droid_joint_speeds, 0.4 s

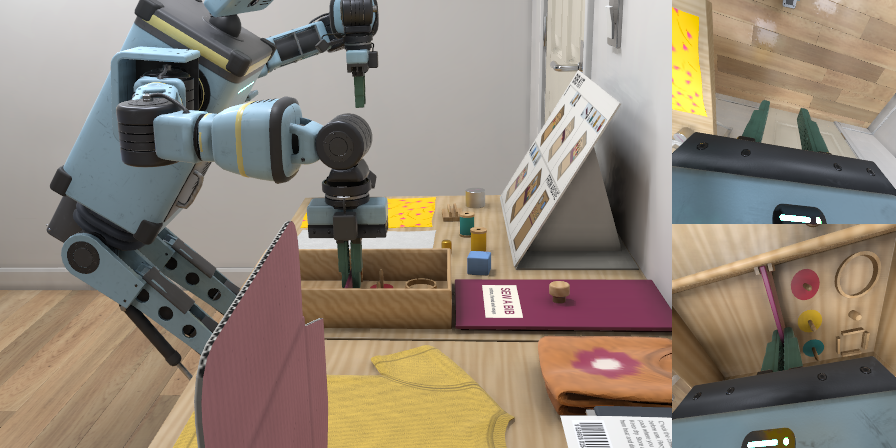R joints 118 82 -86 74 -90 88 -96, 455 -650 38, 0 0 -100, 100 -4 0, 4. L joints 136 40 -81 119 107 -100 82, 419 148 182, 0 0 -100, 0 100 0, 40. Torso joints 307. Base. Camera 561 -1753 467, -11 95 -29, 99 10 -5

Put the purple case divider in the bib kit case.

[0.00, 0.01, 0.00, 0.01, 0.00, -0.01, 0.00, 0.83, 0.00, 0.00, 0.00, 0.00, 0.00, 0.00, 0.00, 0.64, 0.000, 0.000, 0.000, 0.000]
